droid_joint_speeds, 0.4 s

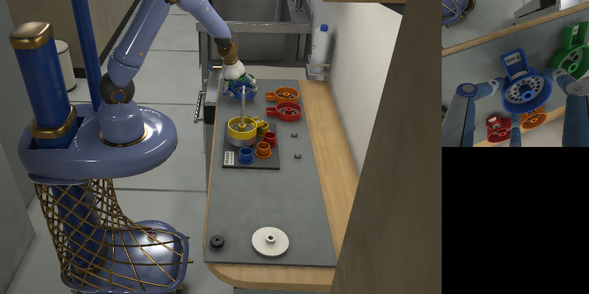R joints -20 26 22 114 -20 25 11, 440 307 919, 22 21 -95, 69 66 30, 85, tips 0 -29 146, 53 31 147, -53 31 147. Torso joints 530. Base. Camera 433 -1151 1742, -3 80 -60, 100 4 0

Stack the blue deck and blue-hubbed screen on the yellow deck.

[1.14, -0.22, 0.86, -0.05, 0.46, 0.50, -1.53, 0.52, 0.000, 0.000, 0.000, 0.000, 0.000, 0.000, 0.000, 0.000, 0.000, 0.001, 0.000, 0.000, 0.000]
